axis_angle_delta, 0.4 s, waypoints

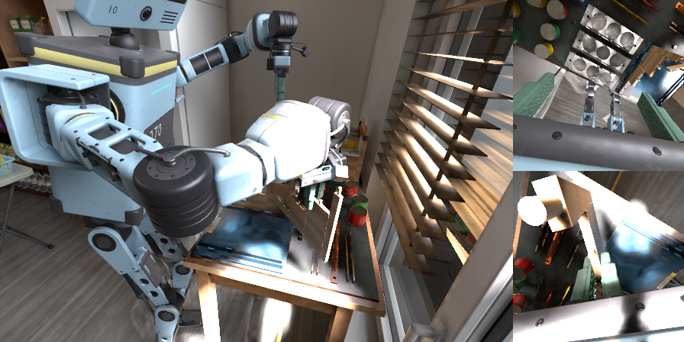R 519 -254 214, 0 6 -100, -91 -41 -2, 9. L 463 146 389, 0 -1 -100, 0 -100 1, 110. Base. Camera 381 -741 551, 1 89 -46, 100 0 2

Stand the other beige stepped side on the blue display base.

right position: -11.6 0.3 -2.7; rotation: 0.09 -0.06 0.99 35.2; gripper: 0.0
left position: 0.0 0.0 0.0
base: 0.0 0.0 0.0
